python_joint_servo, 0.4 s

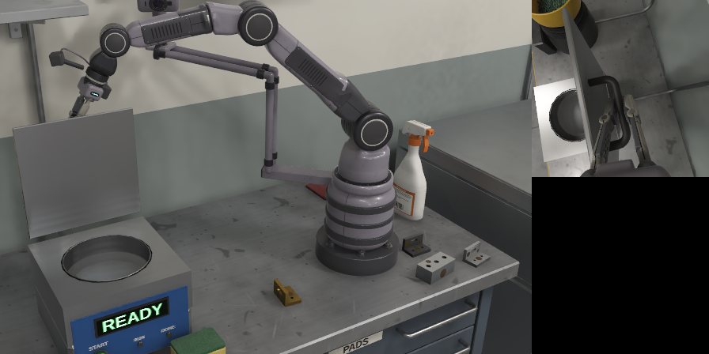R joints 62 42 58 3 49 -20, 312 -565 394, 27 -42 -86, -70 -70 12, 9. Camera 1498 133 919, -88 -21 -43, -24 97 1
arm.servo_j([1.079, 0.735, 1.021, 0.053, 0.858, -0.347])
arm.gripper.move(0.009)

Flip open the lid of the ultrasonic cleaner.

arm.servo_j([1.099, 0.748, 1.010, 0.068, 0.852, -0.381])
arm.gripper.move(0.007)
